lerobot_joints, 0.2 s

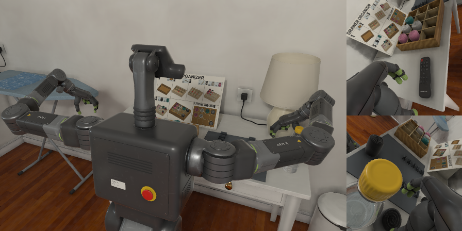R joints 91 54 -71 50 116 -99 -91, 543 -422 108, 0 1 -100, -2 100 1, 75, tips 15 2 125, 24 91 126, 6 92 126, -10 40 66, -21 39 60. L joints 97 97 -76 85 122 -83 -61, 376 545 168, 0 0 -100, -64 77 0, 61, tips 15 -9 125, 24 -85 126, 6 -85 126, -10 -40 66, -21 -39 60. Torso joints 185. Camera -473 -321 738, 80 35 -48, 38 -92 -4
{"right_j1.pos": 90.9, "right_j2.pos": 54.4, "right_j3.pos": -70.7, "right_j4.pos": 50.2, "right_j5.pos": 115.8, "right_j6.pos": -99.0, "right_j7.pos": -91.4, "right_grip.pos": 78, "right_thumb_x.pos": 14.9, "right_thumb_y.pos": 1.7, "right_thumb_z.pos": 124.5, "right_index_x.pos": 23.7, "right_index_y.pos": 91.4, "right_index_z.pos": 125.6, "right_middle_x.pos": 6.3, "right_middle_y.pos": 91.6, "right_middle_z.pos": 125.7, "right_ring_x.pos": -10.2, "right_ring_y.pos": 39.8, "right_ring_z.pos": 66.0, "right_little_x.pos": -21.5, "right_little_y.pos": 39.3, "right_little_z.pos": 59.8, "left_j1.pos": 97.0, "left_j2.pos": 97.2, "left_j3.pos": -76.1, "left_j4.pos": 84.7, "left_j5.pos": 121.9, "left_j6.pos": -83.5, "left_j7.pos": -61.2, "left_grip.pos": 64, "left_thumb_x.pos": 14.9, "left_thumb_y.pos": -8.5, "left_thumb_z.pos": 124.6, "left_index_x.pos": 24.1, "left_index_y.pos": -84.8, "left_index_z.pos": 125.5, "left_middle_x.pos": 6.4, "left_middle_y.pos": -84.9, "left_middle_z.pos": 125.5, "left_ring_x.pos": -9.7, "left_ring_y.pos": -39.9, "left_ring_z.pos": 66.0, "left_little_x.pos": -21.3, "left_little_y.pos": -39.2, "left_little_z.pos": 59.7, "t1.pos": 184.9}

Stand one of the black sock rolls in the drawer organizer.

{"right_j1.pos": 90.9, "right_j2.pos": 53.1, "right_j3.pos": -70.9, "right_j4.pos": 45.8, "right_j5.pos": 114.6, "right_j6.pos": -100.1, "right_j7.pos": -94.7, "right_grip.pos": 78, "right_thumb_x.pos": 14.9, "right_thumb_y.pos": 1.6, "right_thumb_z.pos": 124.5, "right_index_x.pos": 23.6, "right_index_y.pos": 91.3, "right_index_z.pos": 125.5, "right_middle_x.pos": 6.3, "right_middle_y.pos": 91.7, "right_middle_z.pos": 125.7, "right_ring_x.pos": -10.3, "right_ring_y.pos": 40.0, "right_ring_z.pos": 65.4, "right_little_x.pos": -21.4, "right_little_y.pos": 39.3, "right_little_z.pos": 59.9, "left_j1.pos": 97.0, "left_j2.pos": 97.2, "left_j3.pos": -76.1, "left_j4.pos": 84.7, "left_j5.pos": 121.9, "left_j6.pos": -83.5, "left_j7.pos": -61.1, "left_grip.pos": 64, "left_thumb_x.pos": 15.0, "left_thumb_y.pos": -7.8, "left_thumb_z.pos": 124.6, "left_index_x.pos": 24.1, "left_index_y.pos": -84.2, "left_index_z.pos": 125.5, "left_middle_x.pos": 6.5, "left_middle_y.pos": -84.7, "left_middle_z.pos": 125.5, "left_ring_x.pos": -9.8, "left_ring_y.pos": -39.9, "left_ring_z.pos": 65.5, "left_little_x.pos": -21.3, "left_little_y.pos": -39.6, "left_little_z.pos": 59.0, "t1.pos": 184.6}
